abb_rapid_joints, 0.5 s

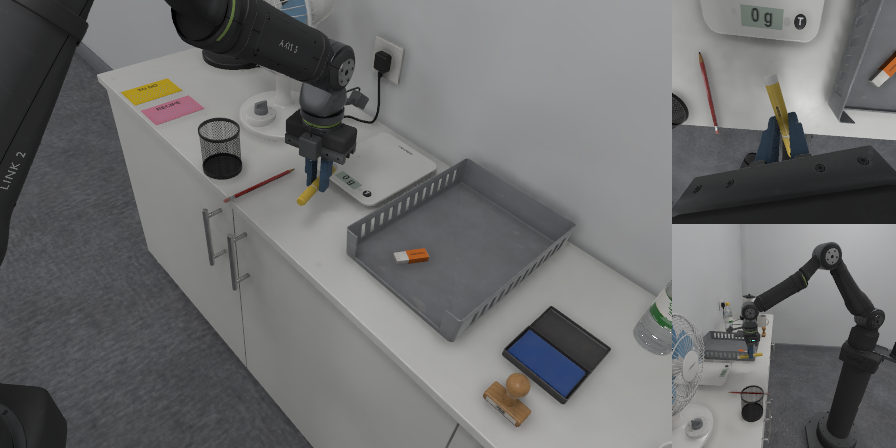R joints -58 53 69 0 58 -7, 361 541 102, 0 0 -100, 91 -42 0, 15. Camera 393 -174 679, 1 73 -69, 100 6 7
MoveAbsJ [-57.7,53.3,69.1,0.1,57.8,-7.4], vmax, fine, tool0;
g_MoveTo 14.5;

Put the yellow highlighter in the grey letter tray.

MoveAbsJ [-49.2,61.3,52.8,0.1,65.9,-26.5], vmax, fine, tool0;
g_MoveTo 0.3;
